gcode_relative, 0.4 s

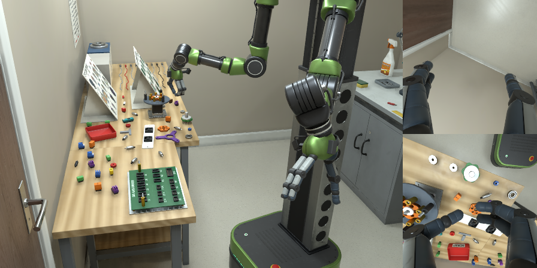R 387 -501 962, 0 2 -100, -18 98 2, 20, tips 0 -19 129, 12 18 130, -12 18 131. L 532 686 1130, 33 34 -88, -94 6 -33, 126, tips 0 75 145, 12 -74 147, -12 -74 147. Base. Camera 1101 1258 1654, -40 -81 -43, -90 44 1

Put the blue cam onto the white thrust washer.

T1 G91 G1 X-14.2 Y46.7 Z-35.2 A-0.1 B0.1 C0.0 S19.7
T2 G91 G1 X0.0 Y0.4 Z-0.2
